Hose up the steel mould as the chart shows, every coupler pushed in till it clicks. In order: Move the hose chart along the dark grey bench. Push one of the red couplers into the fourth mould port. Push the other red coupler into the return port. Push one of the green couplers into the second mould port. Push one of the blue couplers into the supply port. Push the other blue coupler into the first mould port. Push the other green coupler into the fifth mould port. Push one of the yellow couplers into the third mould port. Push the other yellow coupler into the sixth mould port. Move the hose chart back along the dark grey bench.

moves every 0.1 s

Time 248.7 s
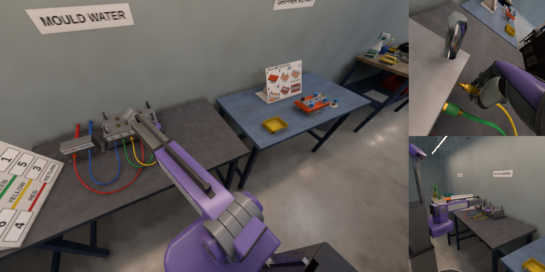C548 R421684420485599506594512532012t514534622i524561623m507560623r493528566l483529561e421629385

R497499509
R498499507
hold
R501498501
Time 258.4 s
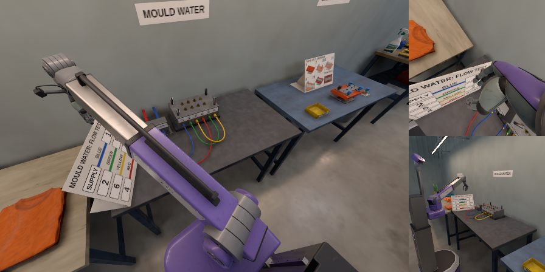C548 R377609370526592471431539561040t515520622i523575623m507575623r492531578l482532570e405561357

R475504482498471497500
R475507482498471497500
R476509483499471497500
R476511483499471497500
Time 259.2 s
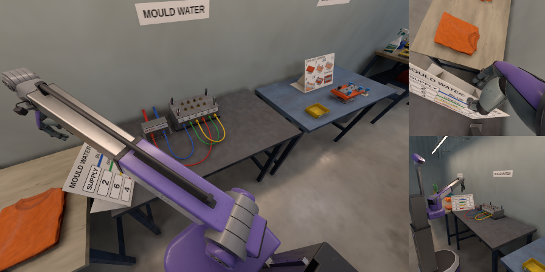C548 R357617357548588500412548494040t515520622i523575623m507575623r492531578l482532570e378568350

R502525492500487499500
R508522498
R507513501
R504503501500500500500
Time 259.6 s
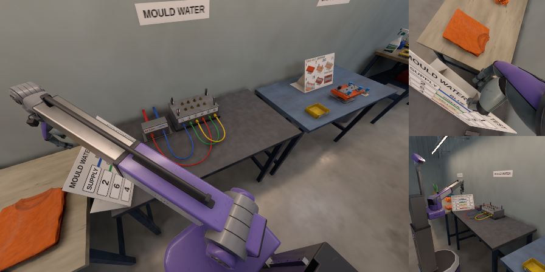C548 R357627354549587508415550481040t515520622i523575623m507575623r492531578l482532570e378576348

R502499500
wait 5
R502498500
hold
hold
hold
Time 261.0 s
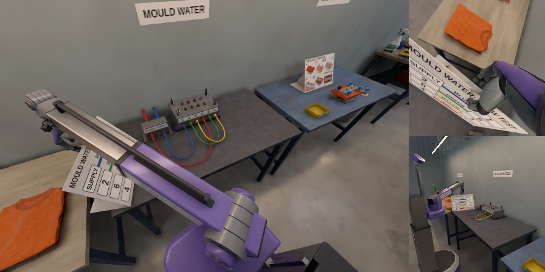C548 R363636355549587508415550481040t515520622i523575623m507575623r492531578l482532570e382582349

R516526502
R513521502
R509511502
R505504501
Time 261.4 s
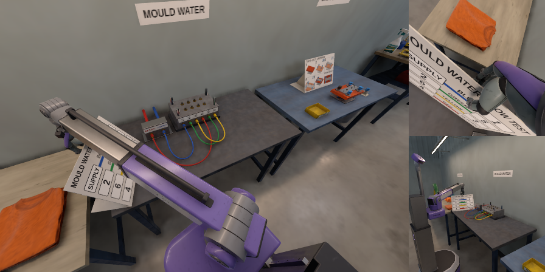C548 R367643356549587508415550481040t515520622i523575623m507575623r492530575l481532570e387590349

Rr499501503
Rr499501504
Rt501507500i498495500m497494500
Rt501516500i499495500m497494501
Rt502518499i499492499m497494501
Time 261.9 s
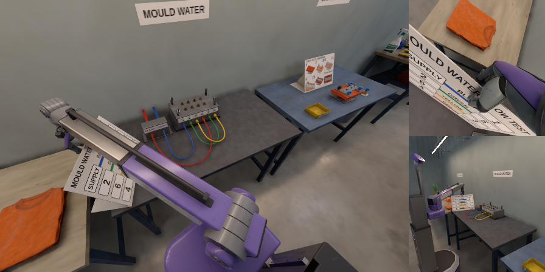C548 R367643356549587509415550481026t516530622i522570623m504570623r491530575l481532570e387590349

Rt502518498i500491499m499494501
Rt503520496i500491499m500494501
Rt503523493i499492499m501493500
Rt503525491i499491498m501491498
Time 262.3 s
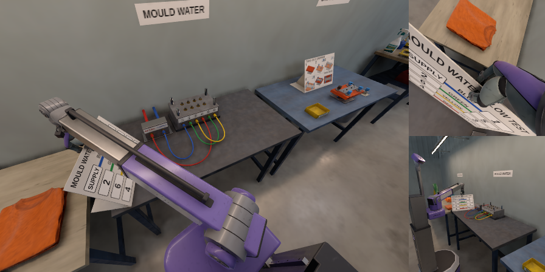C548 R367643356549586509416550480011t517536623i522560622m504563624r491531576l481532570e387590349

Rt502525490i499490497m501490497
Rt502525490i499490497m500491497
Rt501526490i499492497m500494498
hold
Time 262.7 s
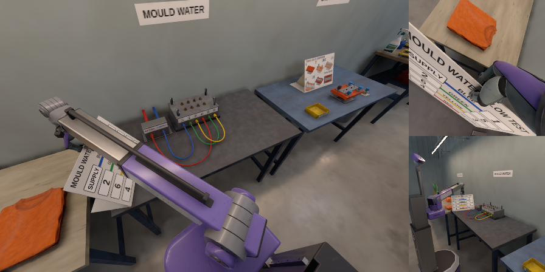C548 R367643356550586509416551480000t516537624i520550619m504552621r491532576l481532570e386590349

Ri500495498
Ri500492497
R501501500
R500490500i499491496
R500477500i499489494
R501465500i499488495
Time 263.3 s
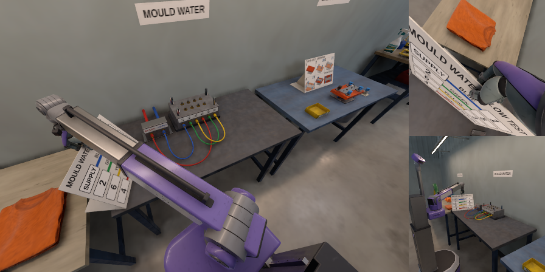C548 R367639356550586508416550480000t517540623i522553620m504553621r491532579l481532570e387586349

R502459500
R502457500
R503458500i497493497m500495498
R502463500m501491497
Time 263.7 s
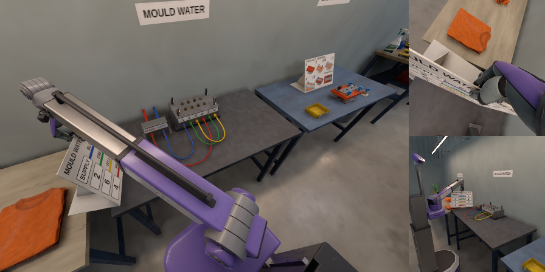C548 R367622356549587508415549481000t516540623i524551620m504555622r491531579l482532570e387572349

R502472500i497493497
R501484500t501523490i497490496m501490496
Ri497488495m500489494
Rm500488494
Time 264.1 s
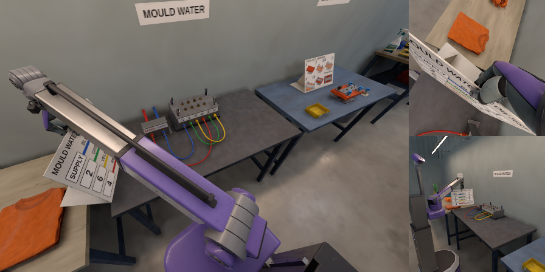C548 R367615356549587508415550481000t516541623i522553621m505553622r491531579l482532570e387565349

hold
R503498498
R511499493500503500500
R520499487500506500500
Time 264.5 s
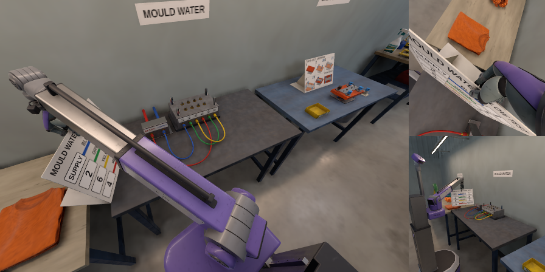C548 R368615355549587507415550482000t516540624i522553620m505552622r491531579l482532570e388566348

R530499480500508500500
R535499475500510500500
R539498474500512500500
R542497477500513500500
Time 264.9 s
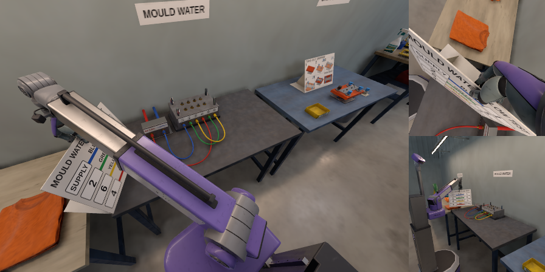C548 R380616347549587502413549492000t516540624i522553620m505552622r491531579l482532570e402567339

R548497486500514500500
R552499496500516499500
R553500507499516499500
R550500515499516499500
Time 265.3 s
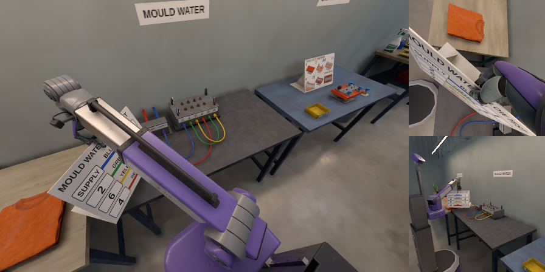C548 R402616343548587489414549513000t516540624i522553620m505552622r491531579l482532570e423568336

R550499519500516499500
R551498519501515499500
R551498520500515499500
R550498523500515499500
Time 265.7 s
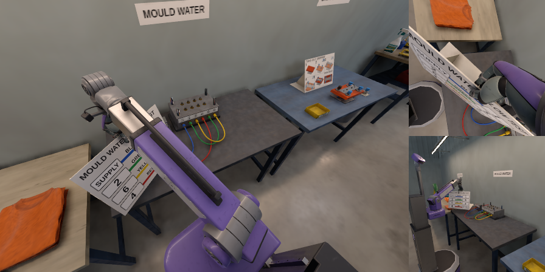C548 R423616350544587478419549533000t516540624i522553620m505552622r491531579l482532570e442569341

R549498525500516499500
R547498525500516499500
R547499527500517500500
R546499529501518499500
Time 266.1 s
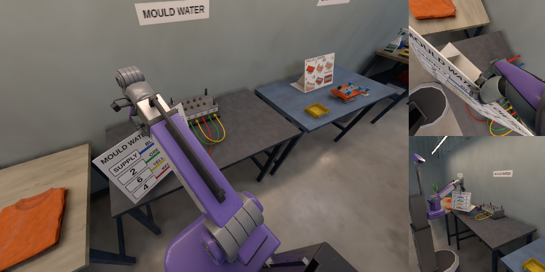C548 R442616360538587468429549551000t516540624i522553620m505552622r491531579l482532570e460570348

R545499532501518499500
R543498534500518499500
R541499536500519499500
R538501536500519499500
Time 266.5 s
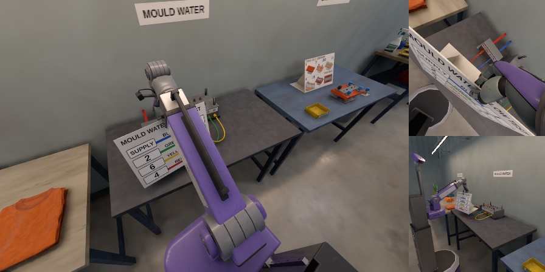C548 R460616374528587459446550568000t516540624i522553620m505552622r491531579l482532570e475570358

R537501536501518499500
R535502533501517499500
R528509526501513499500
R519518517500509499500
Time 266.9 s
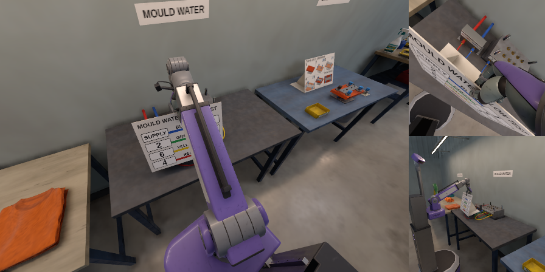C548 R473618387518587453464550579000t516540624i522553620m505552622r491531579l482532570e486571368

R509521508
R503519503
R500518500501500500500
R500517500
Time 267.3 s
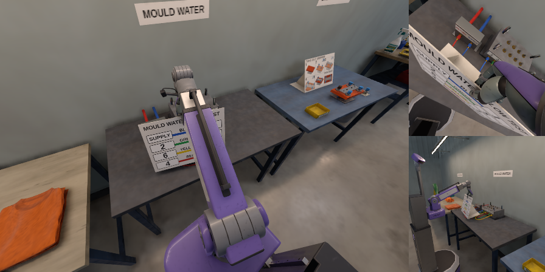C548 R475627389516587453467550580000t516540624i522553620m505552622r491531579l482532570e488579369

R500516500
R500514501
R500508500
R501502500
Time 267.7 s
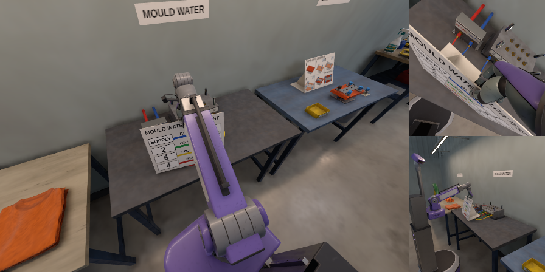C548 R475633389516587453467550580000t516540624i522553620m505552622r491531579l482532570e488584369

hold
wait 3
R500499499
hold
hold
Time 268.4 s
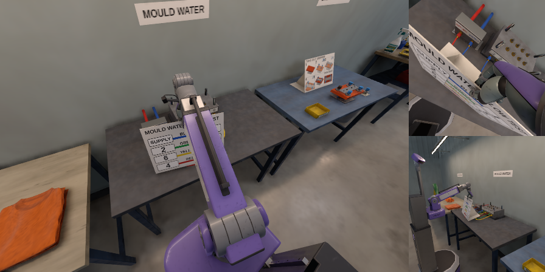C548 R475633389516587453467549580000t516540624i522553620m505552622r491531579l482532570e488584369

R500499500
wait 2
Rt501517493i499497499m500500499
Rt500505499i500499500m500500499
Rt500499500i501500500m500499500
Ri500499500m500499500
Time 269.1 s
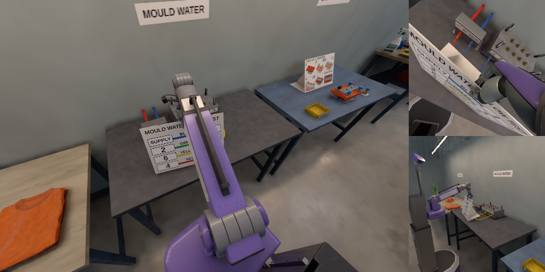C548 R475633389516587453467549580000t516539624i522555621m505554622r491531579l482532570e487584369

R501500500t500499500i500500499
Rt500500499i500502500m500501500
Rt500497499i500504499m500504499
Rt500492498i500512501m500509500
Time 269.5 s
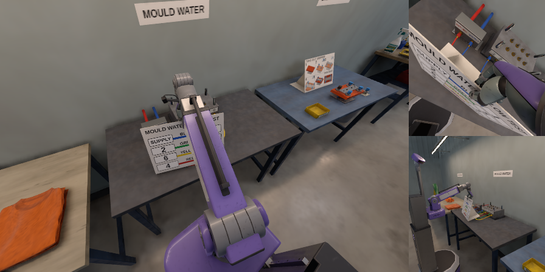C548 R475634389516587453467549580003t516537624i522556621m505555622r491531579l482532570e487584369

Rt499489498i501513501m501512500
Rt499489499i501518502m501513501r500500499
Rt499489500i501517501m501512501
Rt500490500i501516501m501511501
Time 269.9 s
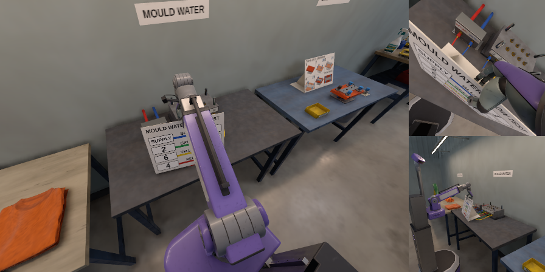C548 R475634389516587453467550580036t515523622i523578623m506571623r491531579l482532570e487584369

Rt500489500i501512500m501511500
Rt500489500i500512499m500511500
Rt500488500i500511498m500512500
Rt500490500i500510498m500510500
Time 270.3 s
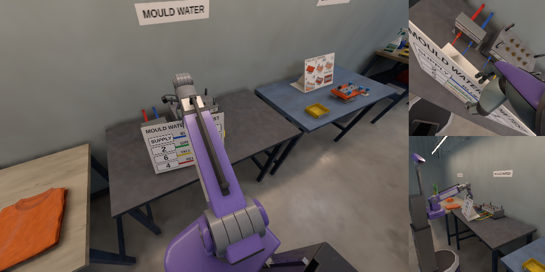C548 R475634389516587453467549580064t515510622i524593622m506585623r491531579l482532570e487584369

Ri500505499
hold
Ri500499500
Ri500498501
Ri500497501
hold
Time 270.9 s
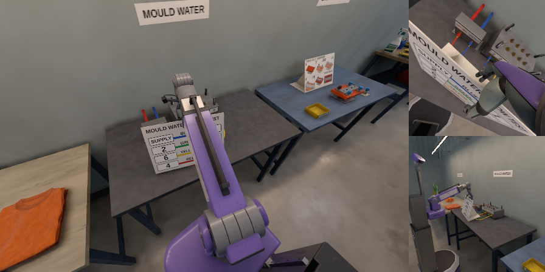C548 R475634389516587453467550580072t515505622i524595622m506590623r491531579l482532570e487584369

R500497500i500497501
R498488503
R497479507i500497501
R496474510
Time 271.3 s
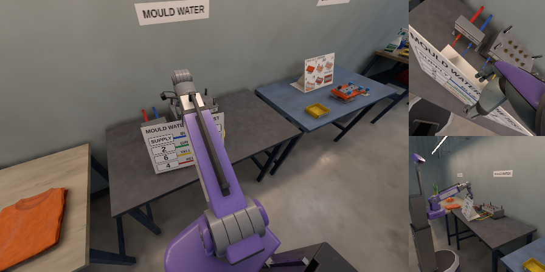C548 R474629390516587453467549580070t515505622i524591622m506590623r491531579l482532570e487580371

R495471512
R495471513501500501500
R497471513503500501500
R497470513507500503500
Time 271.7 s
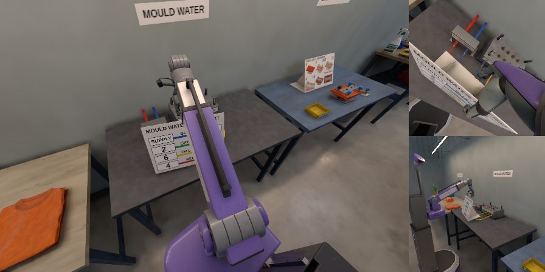C548 R472617396515588455467548581069t515506622i524590623m506590623r491531579l482532570e485570375

R497469513510500504500
R497473510510500504500
R498480507508500503500
R499490503504500502500
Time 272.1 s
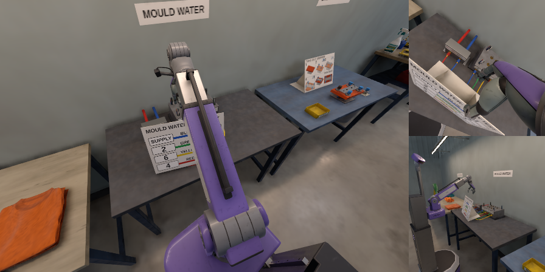C548 R470606401511594467464535587069t515506622i524590623m506590623r491531579l482532570e486561374

R500496500
hold
hold
hold
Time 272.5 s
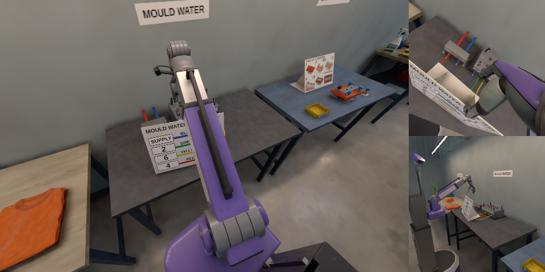C548 R470605401510594468464534587069t515506622i524590623m506590623r491531579l482532570e486561373

R501500500
hold
hold
hold
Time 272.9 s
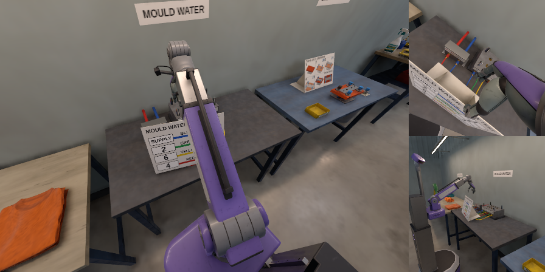C548 R470606401510594468464534587069t515506622i524590623m506590623r491531579l482532570e486561374

done
